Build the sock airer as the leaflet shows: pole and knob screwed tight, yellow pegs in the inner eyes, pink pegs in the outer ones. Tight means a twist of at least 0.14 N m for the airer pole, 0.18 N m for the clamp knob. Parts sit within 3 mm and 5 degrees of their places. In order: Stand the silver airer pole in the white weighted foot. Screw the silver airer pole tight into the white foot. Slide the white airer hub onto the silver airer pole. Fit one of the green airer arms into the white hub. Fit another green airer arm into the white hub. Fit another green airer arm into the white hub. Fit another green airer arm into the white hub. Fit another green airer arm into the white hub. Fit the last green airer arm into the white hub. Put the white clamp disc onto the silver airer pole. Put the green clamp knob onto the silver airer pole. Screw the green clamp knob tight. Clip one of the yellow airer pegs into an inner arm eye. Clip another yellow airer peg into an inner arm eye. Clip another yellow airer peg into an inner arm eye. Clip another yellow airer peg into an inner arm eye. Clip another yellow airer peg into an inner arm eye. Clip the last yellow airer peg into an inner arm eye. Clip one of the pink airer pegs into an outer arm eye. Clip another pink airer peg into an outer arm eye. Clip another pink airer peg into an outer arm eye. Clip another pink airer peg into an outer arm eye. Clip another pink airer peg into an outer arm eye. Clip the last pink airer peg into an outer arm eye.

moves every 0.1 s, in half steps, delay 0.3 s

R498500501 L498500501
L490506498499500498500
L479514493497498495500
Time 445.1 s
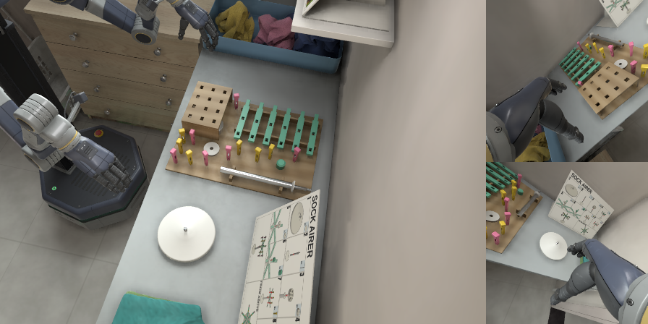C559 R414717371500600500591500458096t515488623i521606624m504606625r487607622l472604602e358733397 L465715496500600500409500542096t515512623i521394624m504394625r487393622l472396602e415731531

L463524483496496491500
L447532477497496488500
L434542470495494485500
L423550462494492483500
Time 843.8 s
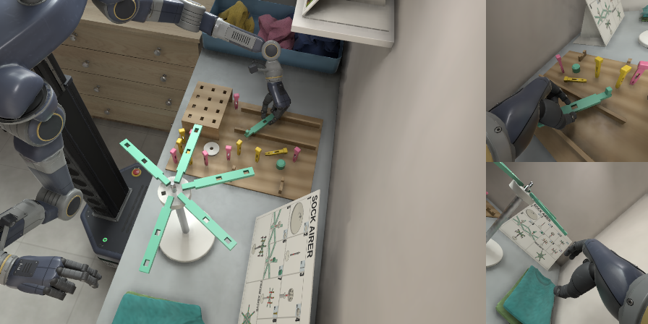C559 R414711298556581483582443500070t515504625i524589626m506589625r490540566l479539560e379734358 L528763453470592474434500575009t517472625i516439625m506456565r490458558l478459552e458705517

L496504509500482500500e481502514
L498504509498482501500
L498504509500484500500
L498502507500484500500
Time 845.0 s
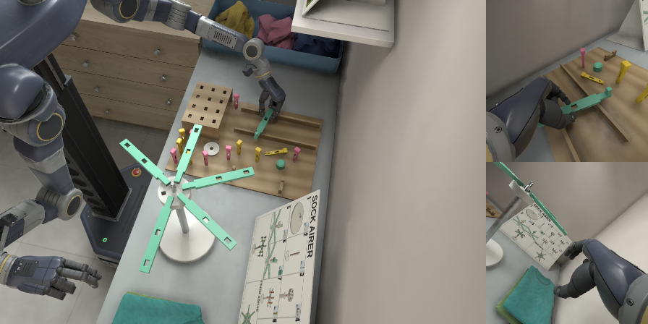C559 R414711298556581483582443500070t515504625i524589626m506589625r490540566l479539560e378734358 L528763457482591463410500543009t517472625i516439625m506456565r490458558l478459552e446709524

L497504505500484500500
L497504505500486500500
L497502505500490500500e491500505
L499502504500494500500
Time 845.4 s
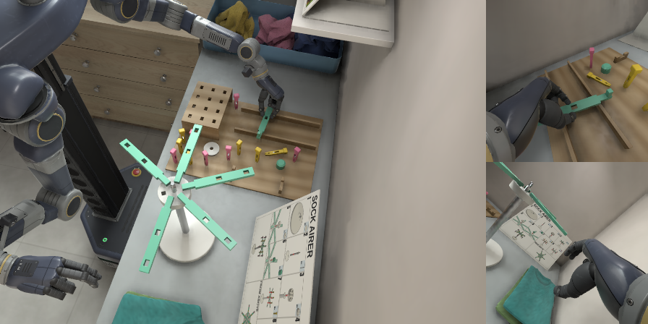C559 R414711298556581483582443500070t515504625i524589626m506589625r490540566l479539560e378734358 L528763459487591461405500530009t516472625i516439625m506456565r490458558l478459552e442710525

hold
hold
hold
L498504501
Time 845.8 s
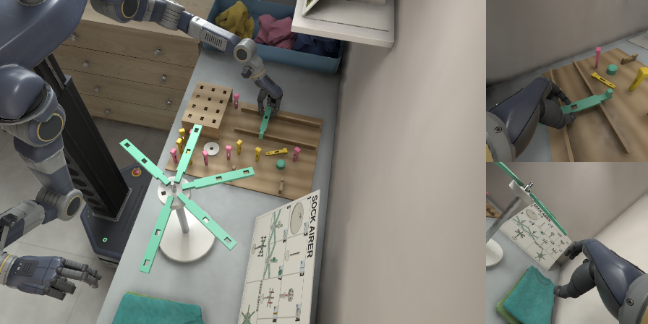C559 R414711298556581483582443500070t515504625i524589626m506589625r490540566l479539560e378734358 L528764460490591460403500523009t516472625i516439625m506456565r490458558l478459552e440711525

L498508501
L498510501t501493498
L500508500
L501506502
L501506502
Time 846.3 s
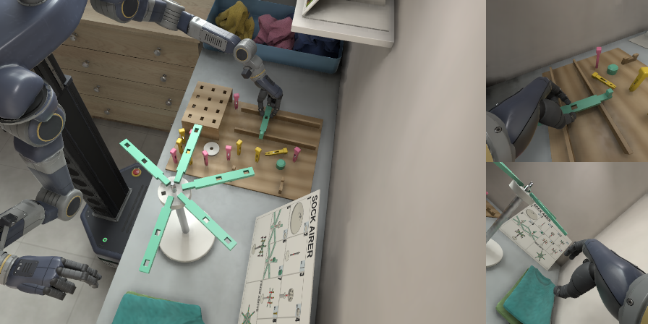C559 R414711298556581483582443500070t515504625i524589626m506589625r490540566l479539560e378734358 L528764460490591460403500523009t516472625i516439625m506456565r490458558l478459552e440711525

L498506501
hold
L498504501
L498504501
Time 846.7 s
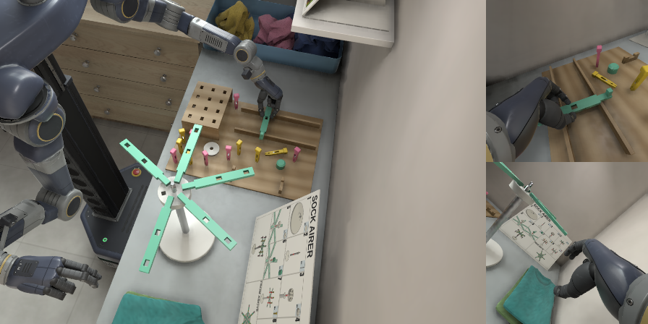C559 R414711298556581483582443500070t515504625i524589626m506589625r490540566l479539560e378734358 L529765460490591460403500523009t516471625i516439625m506456565r490458558l478459552e440711525

L498504501
hold
hold
Lt501497499i500504499
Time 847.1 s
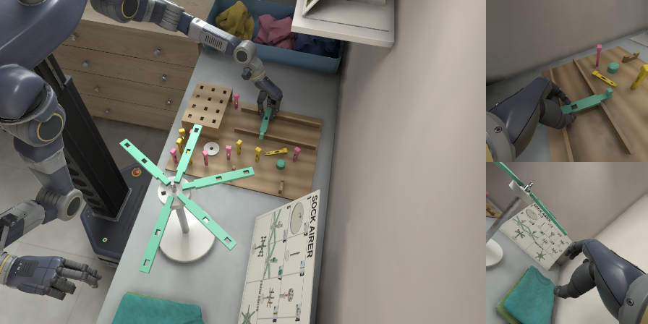C559 R414711298556581483582443500070t515504625i524589626m506589625r490540566l479539560e378734358 L528766460490591460403500523009t516471625i516439625m506456565r490458558l478459552e440712525

Lt499500500i500501500
Lt500501500i500498500
Lt500502500i500497500
Lt500504500i500496500
Lt500507500i500492500m500500502r500500502l500500502
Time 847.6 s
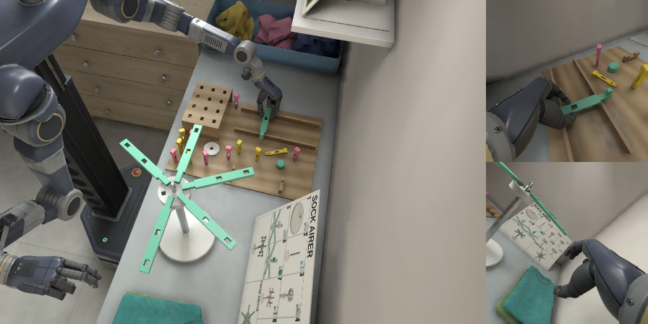C559 R414711298556581483582443500070t515504625i524589626m506589625r490540566l479539560e378734358 L528766460490591460403500523010t516472625i515438626m506456565r490458558l478459552e440712525

Lt500513500i500485500m500502504r500500503l500501504
Lt499510500m500502504r500499504
Lm500500506r500500502l501502503
Li499498500m500499505r500500502l501501503
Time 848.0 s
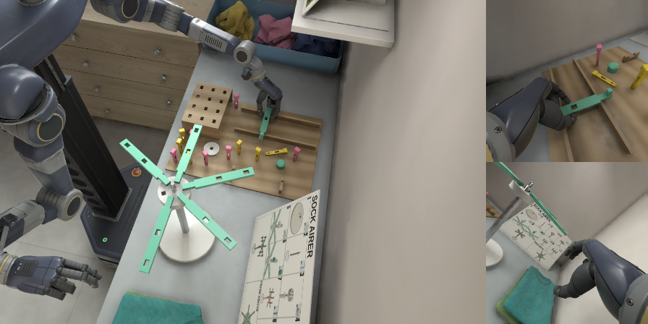C559 R414711298556581483582443500070t515504625i524589626m506589625r490540566l479539560e378734358 L528766460490591460403500523017t516476625i516433626m506456566r490458559l478459553e440712525

Lr500500502l501501503
Lr500500502
Lt500499500m500500501r500501501
Lr500501501
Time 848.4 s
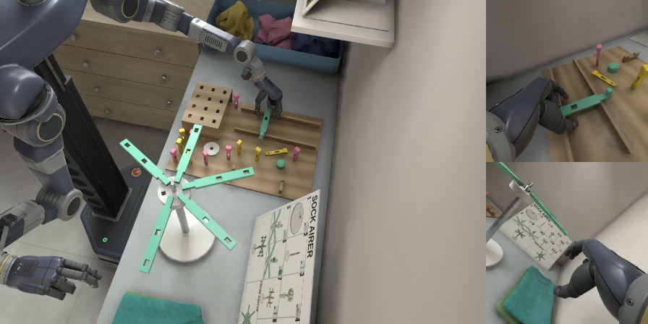C559 R414711298556581483582443500070t515504625i524589626m506589625r490540566l479539560e378734358 L528766460490591460403500523032t515486625i515421626m507457572r490458562l479461557e440712525

hold
Lr500501501
hold
L498502499502498499500r500501501
L496502493506500498500
L494502487512500497500
L494502479517500495500
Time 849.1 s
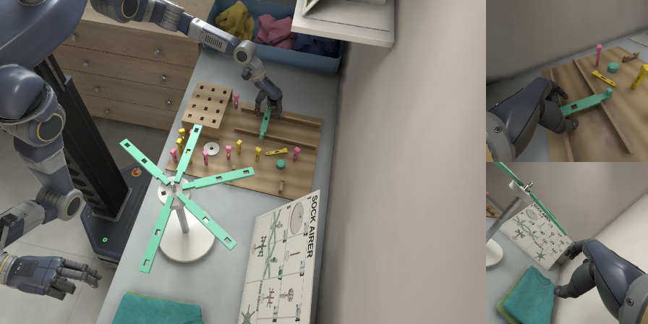C559 R414711298556581483582443500070t515504625i524589626m506589625r490540566l479539560e378734358 L528766460490591460403500522032t515486625i515421626m506457574r490459565l479461559e440712525

L493502475521502494500
L493502475524502495500
L491502478524500495500
L493502477521500494500e518502484
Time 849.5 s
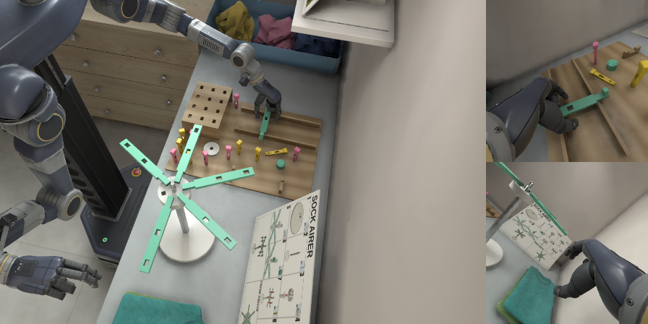C559 R414711298556581483582443500070t515504625i524589626m506589625r490540566l479539560e378734358 L527766457493595469403500523032t515486625i515421626m506457574r490460566l479461559e441712524

L493504477521502494500
L493504477524502495500
L494502479519500494500
L496502485513500496500
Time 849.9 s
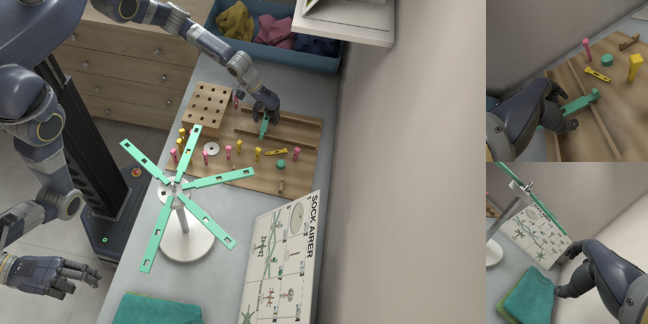C559 R414711298556581483582443500070t515504625i524589626m506589625r490540566l479539560e378734358 L526766452497599486403500523032t515486625i515421626m506457574r490460566l479461559e445713521

L496502493508500498500
L497502497504500499500
hold
hold
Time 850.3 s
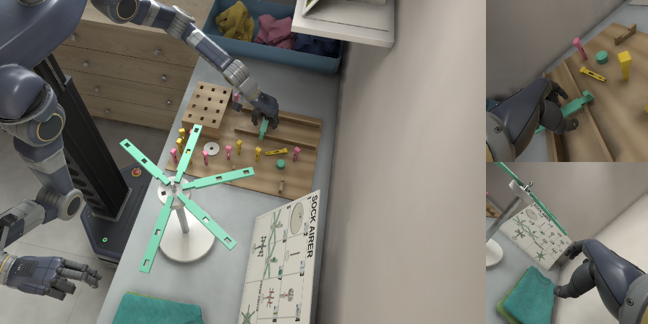C559 R414711298556581483582443500070t515504625i524589626m506589625r490540566l479539560e379734358 L525766449500600499403500524032t515486625i515421626m506457574r490460566l479461559e449713517

hold
Lt500501500i501498500m500500501
Lt500506501i502492501m499499512
Lt500516501i505486501m498489532
Lt500522499i506479499m499460546
Lt500519497i506482497m501441536
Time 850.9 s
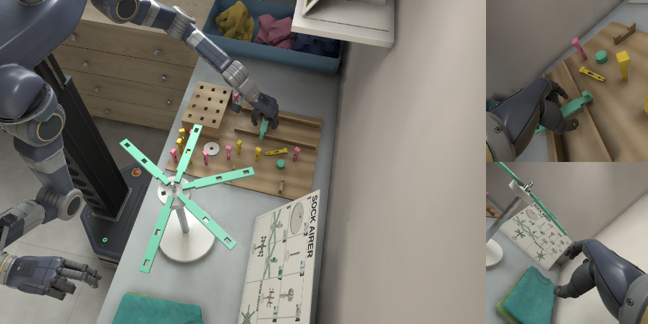C559 R414711298556581483582443500070t515504625i524589626m506589625r490540566l479539560e379734358 L525766449500600500403500524033t515486625i515420626m506457575r490460566l479461559e449714516

Li504489498m502456517
Lm501475502
Li501499500m500490500
hold
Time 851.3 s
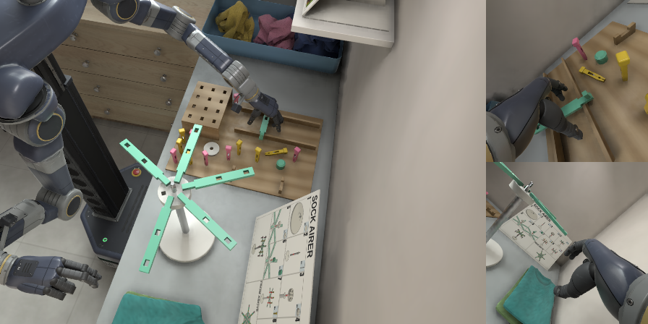C559 R414711298556581483582443500070t515504625i524589626m506589625r490540566l479539560e378734358 L525766449500600500403500524091t515509624i522397625m505410625r490460566l479461559e449714516

Lm500497500
Lt500498501i500501501m500500499
L498504501t500487501i500509501m500509499
L498506501t500484501i500512501m500512500
L499508502t500488500i500513500m500513500
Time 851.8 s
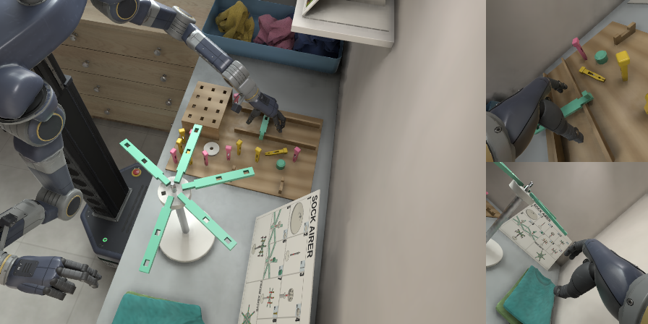C559 R414711298556581483582443500070t515504625i524589626m506589625r490540566l479539560e379734358 L525766449500600500403500524096t515512623i523394624m506394626r490460566l479461559e449714516

L499508502i500511500m500513501
L497506503t500499498i500511500m500512500
L496506501t500498498i500512500m500512500
L498506501502502499500t500489500i500511500m500512500
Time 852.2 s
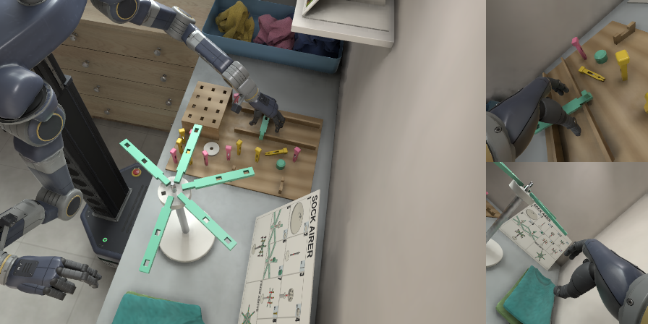C559 R414711298556581483582443500070t515504625i524589626m506589625r490540566l479539560e379734358 L525767449500600500403500524076t515498626i523407626m506406625r490460566l479461559e449714516

Lt500487500i500505500m500505500
L501502502500500500500t500488500i500504500m500504500
Lt500499500i500503500m500503500
Lt500501500i500501500m500501500
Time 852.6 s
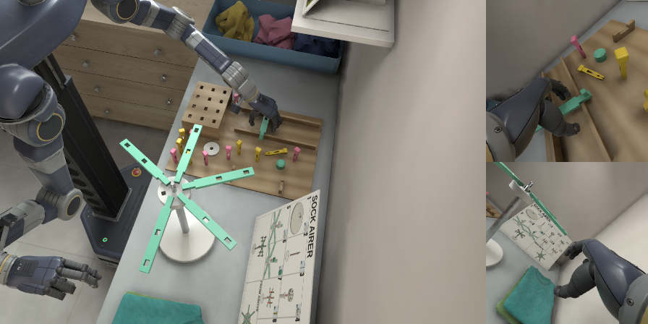C559 R414711298556581483582443500070t515504625i524589626m506589625r490540566l479539560e379734358 L525768449500600500403500524056t515493624i523422625m506421625r490460566l479461559e448714516

Lt500496500i500505500m500505500
Lt500495500i500505500m500505500
Lt500495500i500505500m500505500
Lt500495500i500505500m500505500
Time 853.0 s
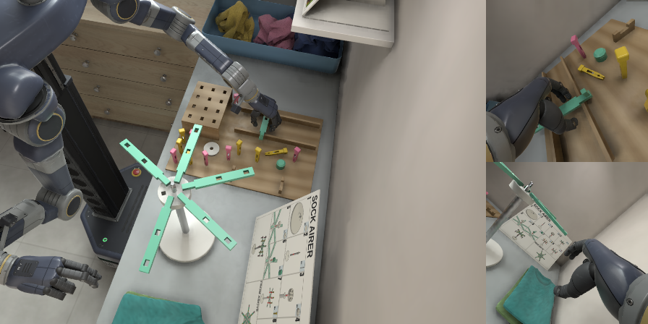C559 R414711298556581483582443500070t515504625i524589626m506589625r490540566l479539560e379734358 L525768449500600500403500524044t515485624i523426625m506426625r490460566l479461559e449714516

Lt500495500i500505500m500505500
Lt500495500i500505500m500505500
Lt500495500i500506500m500505500
Lt500495500i500505500m500505500
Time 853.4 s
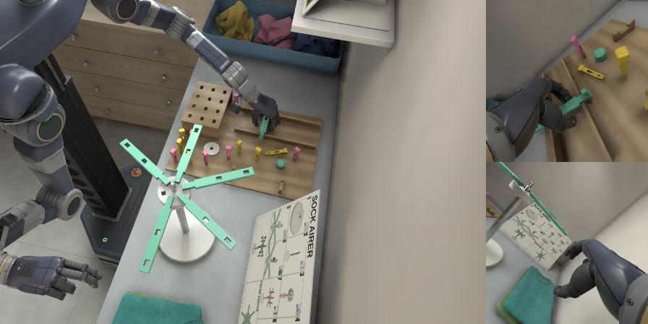C559 R414711298556581483582443500070t515504625i524589626m506589625r490540566l479539560e379734358 L525767449500600500403500524032t515479624i523432626m506432625r490460566l479461559e449714516

Lt500495500i500506500m500505500
Lt500498499i500502499m500501499
Lt501489497i499505498m500505498r500500499l500500499
Lt502480494i499508497m500508496r500500497l500500497
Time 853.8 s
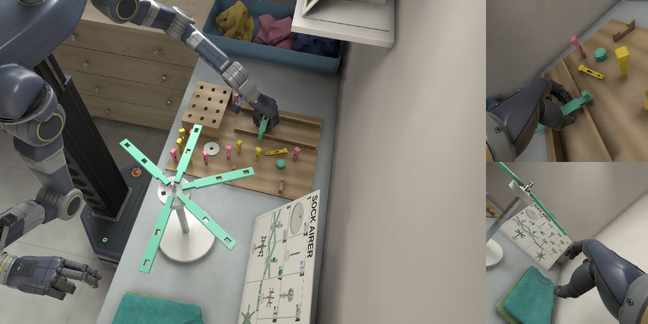C559 R414711298556581483582443500070t515504625i524589626m506589625r490540566l479539560e379734358 L525767449500600500403500524020t515473625i523438626m506438626r490460566l479461559e449714516

Lt502476492i498511496m500510495l501500497
Lr500500497
Li498512496m499511495r500500497l501499498
Ll500500498
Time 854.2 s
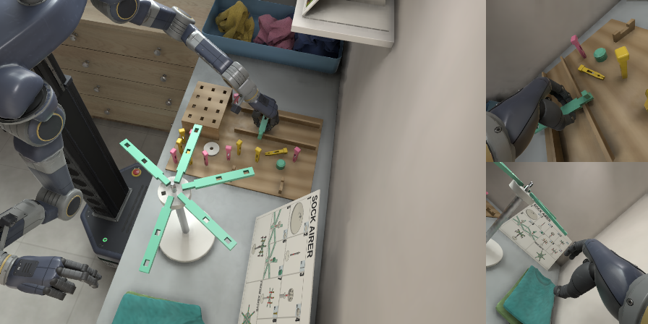C559 R414711298556581483582443500070t515504625i524589626m506589625r490540566l479539560e379734358 L525768449500600500403500524018t515472624i523440625m506439625r490460565l479461558e449714516

Lr500500497l500500498
Ll500500498
Lr500499497l500499498
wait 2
Lr500499498l500499499
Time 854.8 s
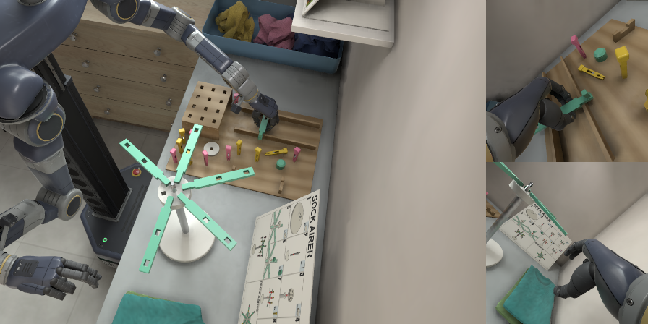C559 R414711298556581483582443500070t515504625i524589626m506589625r490540566l479539560e379734358 L525768449500600500403500524017t515471624i523440625m506439625r490460559l479461553e449714516

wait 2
L498496501r499499499l500499499
L498486501
L500476500
L500468500e513486509
L498460499498498499500
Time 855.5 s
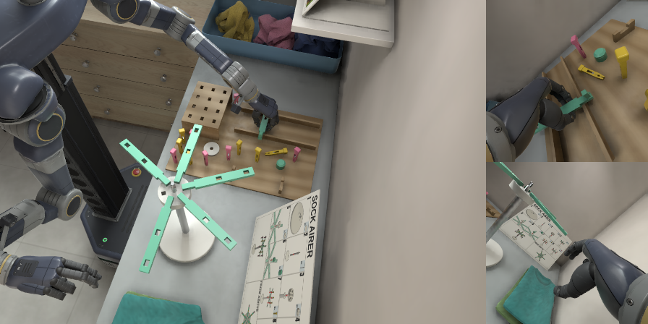C559 R414711298556581483582443500070t515504625i524589626m506589625r490540566l479539560e379734358 L525767449500600500403500524017t515471624i523440625m506439625r490458556l478459551e449714516

L495454497493496496500
L491444496483492492500
L488438495476488488500e466510512
L488448493473486487500
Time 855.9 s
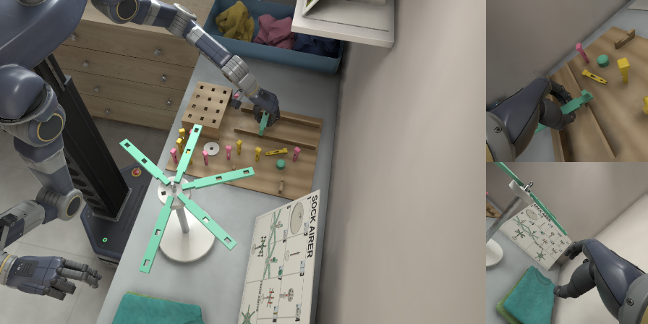C559 R414711298556581483582443500070t515504625i524589626m506589625r490540566l479539560e378734358 L525760449501600499403501524017t515471624i523440625m506439625r489458556l478458551e450712518

L490460493471486488500
L490468495471486486500
L488472495473486485500
L488474493473486487500
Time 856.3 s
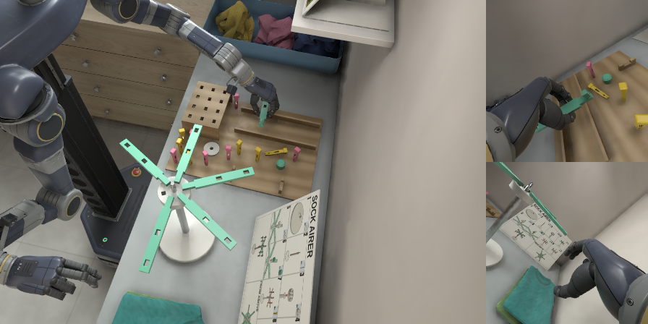C559 R414711298556581483582443500070t515504625i524589626m506589625r490540566l479539560e378734358 L523747447509598484402512514017t515471624i523440625m506439625r489458556l478458551e443714520

L490476493473486487500
L494486495483492492500
L498496499495498497500
hold
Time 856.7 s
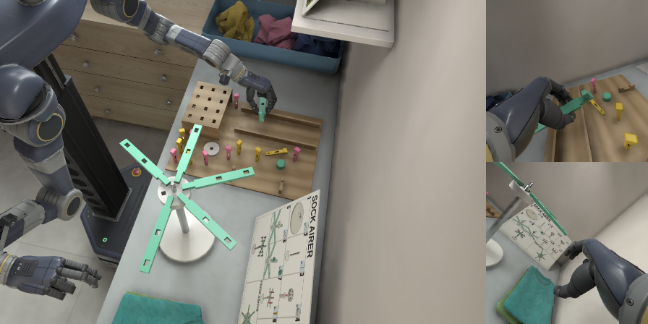C559 R414711298556581483582443500070t515504625i524589626m506589625r490540566l479539560e378734358 L521739445522591465403524500017t515471624i523440625m506439625r489458556l478458551e430722516

hold
hold
hold
Le495506489
